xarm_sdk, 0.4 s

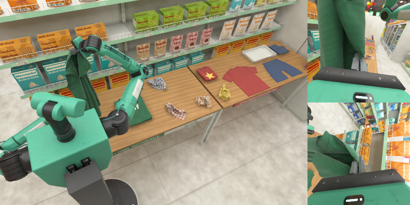R 553 -174 1638, 71 49 -50, 42 28 87, 3. L 498 -125 1254, 19 -98 -4, -98 -18 -3, 3. Base. Camera -511 -100 2359, 54 -33 -77, -48 -87 4
right.set_servo_cartesian([552.6, -173.9, 1637.7, 120.1, -0.3, 124.3])
right.set_gripper_position(25)
left.set_servo_cartesian([497.7, -124.9, 1253.7, -141.7, -87.3, -117.7])
left.set_gripper_position(20)
base.move(0.0, 0.0, 0.0)

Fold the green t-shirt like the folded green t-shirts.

right.set_servo_cartesian([592.4, -198.7, 1613.9, 120.6, -0.3, 119.9])
right.set_gripper_position(45)
left.set_servo_cartesian([546.6, -102.4, 1284.9, -139.8, -74.2, -115.6])
left.set_gripper_position(0)
